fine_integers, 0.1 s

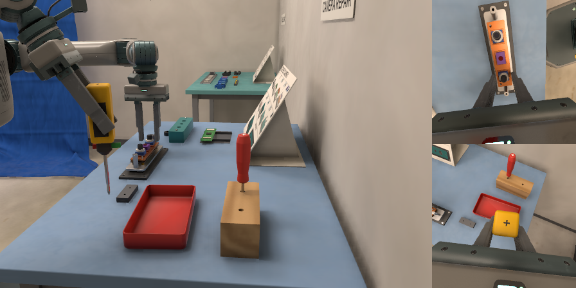R 551 -501 231, 52 4 -85, 8 -100 0, 42. L 584 -41 70, 0 0 -100, -98 19 0, 40. Camera 695 -1205 402, 8 95 -30, 100 -9 0
55145,-50142,23147,-30032,-1138,-8420,4187,58445,-4096,7028,19977,-24211,-48,3964

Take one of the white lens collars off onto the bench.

55137,-50157,23290,-30027,-1140,-8431,3196,58486,-4142,7096,19993,-24234,-6,3964
